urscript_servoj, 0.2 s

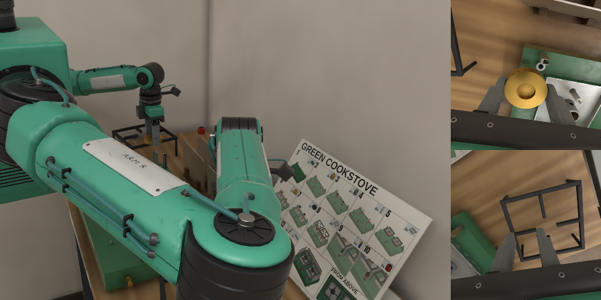R joints 74 74 -83 136 -99 88 -98, 391 -313 212, 0 0 -100, -35 -94 1, 30. L joints 33 58 -40 124 66 -103 49, 450 312 161, 0 0 -100, -3 -100 0, 55. Torso joints 736. Base. Camera 32 -901 717, 45 79 -42, 87 -48 3
servoj([1.2860, 1.2860, -1.4421, 2.3659, -1.7297, 1.5305, -1.7097]) # right
rq_move(184) # right
servoj([0.5743, 1.0077, -0.6920, 2.1696, 1.1526, -1.7971, 0.8604]) # left
rq_move(127) # left
set_torso([0.736])
set_base([0.000, 0.000, 0.0000])

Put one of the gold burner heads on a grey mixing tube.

servoj([1.2844, 1.2862, -1.4431, 2.3655, -1.7318, 1.5285, -1.7102]) # right
servoj([0.6185, 0.9828, -0.7848, 2.2583, 1.1543, -1.8015, 0.9868]) # left
rq_move(150) # left
set_torso([0.737])
